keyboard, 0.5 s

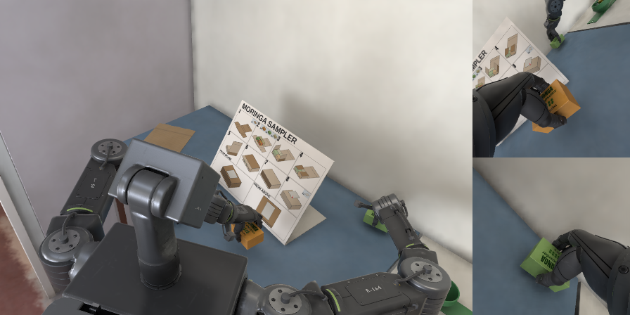R 493 868 821, 6 98 18, 54 -18 82, 54, tips 14 7 105, 17 73 105, 3 73 105, -10 73 103, -23 74 91. L 65 818 695, 12 99 7, -82 14 -55, 52, tips 14 -8 105, 17 -73 106, 4 -73 105, -10 -74 102, -24 -76 91. Base. Camera 1709, 2 62 79, 100 -4 0

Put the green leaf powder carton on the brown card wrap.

R> a39 r113 w17 i6 q7 l2 x15 L> a1 r56 x15 thumb -2 0 0 middle 0 0 -1 ring 0 1 0 little 1 3 1
